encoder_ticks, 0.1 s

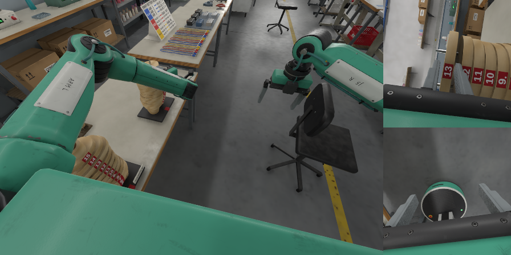R joints 83 41 -75 97 -94 101 -120, 611 -209 1054, 0 0 -100, -9 -100 0, 110. L joints 93 21 -129 79 -155 108 38, 760 329 1021, 51 86 0, -1 1 -100, 26. Torso joints 670. Base. Camera 130 17 1453, 59 13 -80, 22 -98 0
2989,2515,1197,3157,978,3194,685,110,3109,2284,579,2942,289,3271,2478,26,670,0,0,2048

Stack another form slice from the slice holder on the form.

2994,2514,1199,3157,981,3199,687,110,3131,2263,559,2955,323,3279,2494,26,666,0,0,2048
